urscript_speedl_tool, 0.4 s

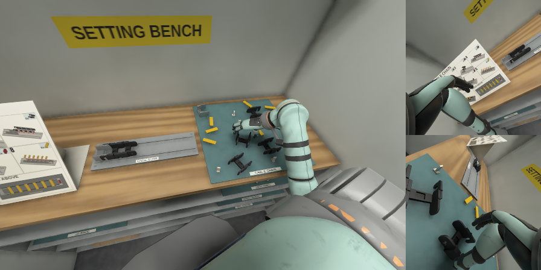R 194 482 395, 7 97 25, -96 0 28, 71, tips 13 -2 104, 18 80 105, 4 81 106. L -435 276 7, 0 100 -1, 49 -1 -87, 81, tips 13 10 103, 18 -89 104, 3 -90 105. Base. Head -29 47. Camera 540, 3 78 62, 100 -4 0

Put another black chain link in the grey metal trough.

speedl(in_tool([0.000, 0.001, 0.054, 0.00, 0.00, 0.00]), a=5) # right
rq_move(30) # right
set_thumb([0.000, 0.000, 0.000]) # right
set_index([0.000, 0.000, 0.000]) # right
set_middle([0.000, 0.000, 0.000]) # right
speedl(in_tool([0.000, 0.000, 0.000, 0.00, 0.00, 0.00]), a=5) # left
rq_move(0) # left
set_thumb([0.000, 0.000, 0.000]) # left
set_index([0.000, 0.000, 0.000]) # left
set_middle([0.000, 0.000, 0.000]) # left
set_base([0.000, 0.000, 0.000])
set_head([0.00, 0.00])
